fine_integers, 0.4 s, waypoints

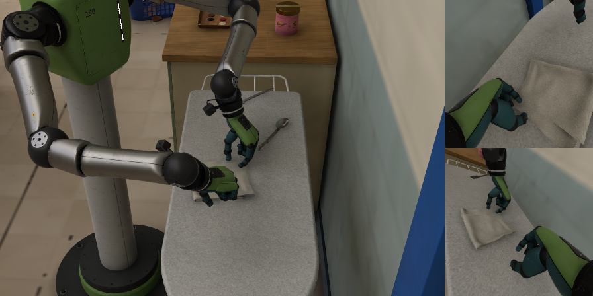R 638 -224 966, -10 12 -99, 34 94 8, 11, tips 15 28 124, 15 65 125, 6 43 75, -10 40 66, -21 39 59. L 559 -7 899, -21 -16 -97, -98 -4 22, 14, tips 15 -26 124, 16 -66 125, 6 -44 75, -10 -40 66, -22 -39 59. Camera 1206 -1059 1924, -43 65 -62, 84 54 -1
63808,-22376,96646,-5204,-29723,-1523,1064,1500,2839,12422,1543,6472,12526,639,4334,7491,-990,3986,6558,-2145,3929,5942,55867,-723,89917,20984,-19739,-630,1376,1520,-2611,12395,1590,-6620,12535,632,-4353,7453,-1019,-4021,6570,-2156,-3908,5920

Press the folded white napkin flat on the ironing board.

63823,-22368,96637,-5204,-29723,-1519,834,1500,3139,12422,1543,6272,12526,634,4399,7403,-993,3978,6557,-2120,3886,5902,55766,-573,89820,20993,-19704,-699,1536,1497,-2573,12396,1432,-6965,12546,626,-4354,7464,-1030,-4064,6538,-2126,-3911,5923
